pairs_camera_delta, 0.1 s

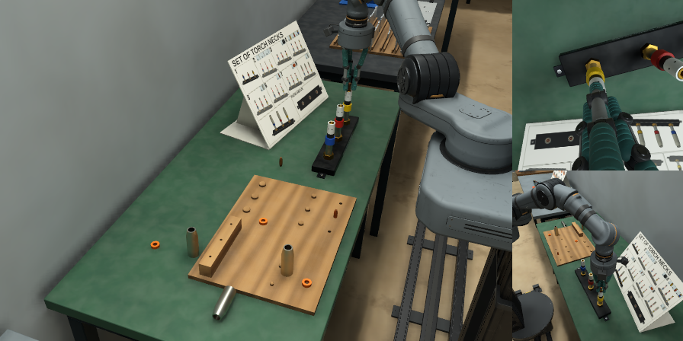R 296 -271 1648, 0 81 58, 13 58 -81, 16. Base. Camera 892, 0 -82 -58

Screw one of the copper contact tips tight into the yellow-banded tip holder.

position x=+1 y=+0 z=+0 rotation rx=+0.0 ry=-23.3 rz=-16.5 | base forward=+0 left=+0 turn_left=+0.0
